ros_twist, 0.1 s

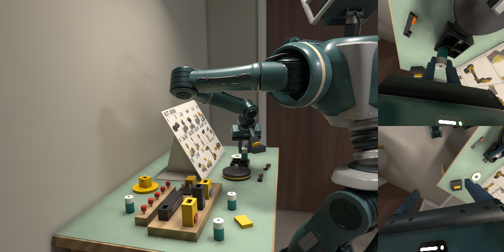R 387 -153 1050, 0 0 -100, 0 100 0, 110. L 385 120 836, 41 -26 -87, 53 85 0, 25. Base. Camera -520 878 1164, 86 -48 -18, -49 -87 -5

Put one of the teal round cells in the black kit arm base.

right_twist: {linear: {x: 0.000, y: 0.000, z: 0.000}, angular: {x: 0.00, y: 0.00, z: 0.00}}
right_gripper: {position: 0.110}
left_twist: {linear: {x: 0.008, y: 0.010, z: 0.001}, angular: {x: 0.00, y: 0.00, z: 0.00}}
left_gripper: {position: 0.000}
cmd_vel: {linear: {x: 0.000, y: 0.000}, angular: {z: 0.00}}
